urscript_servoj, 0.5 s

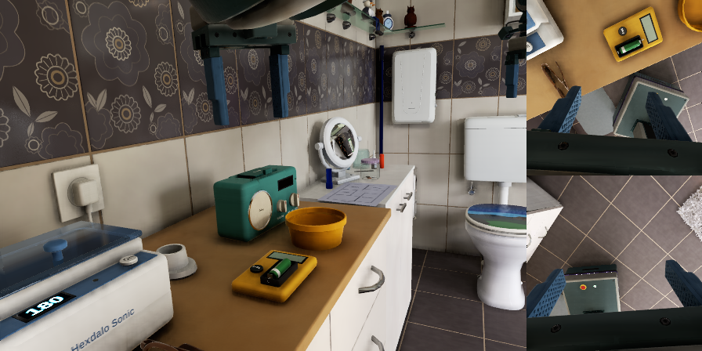R joints 48 0 68 0 -115 0, 726 -239 243, 0 0 -100, 0 -100 0, 110. L joints 11 55 107 60 -109 30, 478 503 253, 2 -3 -100, 26 -97 3, 71. Torso joints 915. Camera 40 615 267, 94 -26 -20, -28 -96 -6
servoj([0.8402, 0.0005, 1.1786, -0.0006, -2.0152, -0.0002]) # right
rq_move(0) # right
servoj([0.1987, 0.9564, 1.8610, 1.0488, -1.9041, 0.5208]) # left
rq_move(91) # left
set_torso([0.915])

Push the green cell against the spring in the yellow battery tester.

servoj([0.8396, 0.0000, 1.1805, -0.0009, -2.0170, 0.0002]) # right
servoj([0.1481, 0.6908, 1.6889, 0.7583, -1.7481, 0.7770]) # left
rq_move(100) # left
